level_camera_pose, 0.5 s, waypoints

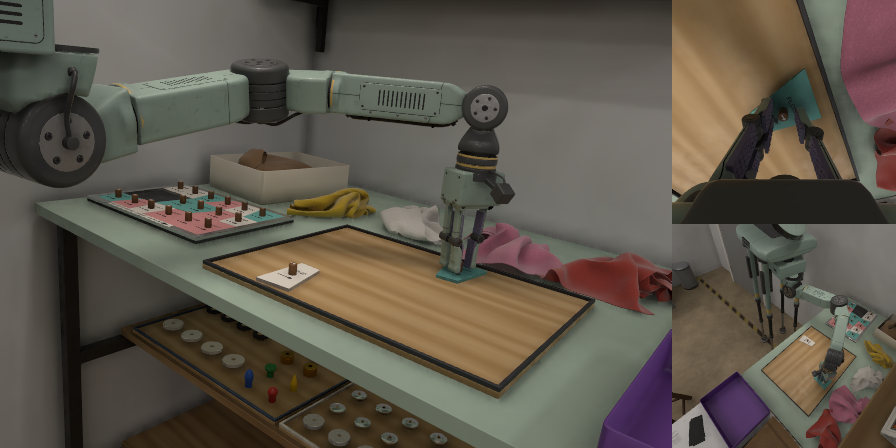R 235 282 889, 0 100 0, 91 0 42, 28. Base. Camera 319, 3 26 96, 100 -9 0
R559570472500600500591500542028 B500500500

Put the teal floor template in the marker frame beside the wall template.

R559571472500600500591500542008
